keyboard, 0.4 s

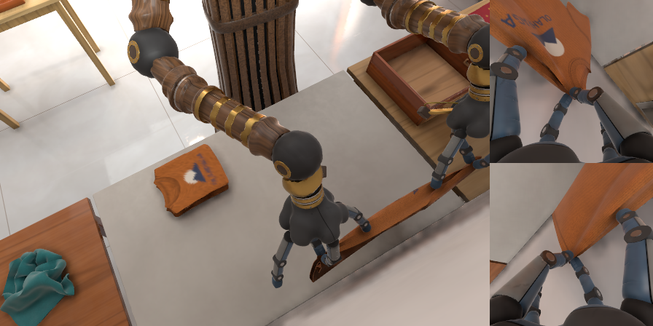R 118 717 113, 23 88 -42, 43 -48 -76, 0, tips 0 -8 179, 115 0 177, 0 11 179, -116 0 177. L 495 716 326, 24 88 -41, -43 48 77, 0, tips 0 8 179, 115 0 177, 0 -11 179, -115 0 177. Base. Camera 1855, -7 90 42, 100 7 0

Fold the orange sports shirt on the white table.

R> d3 r13 s4 k1 l1 L> d2 r13 s3 k1
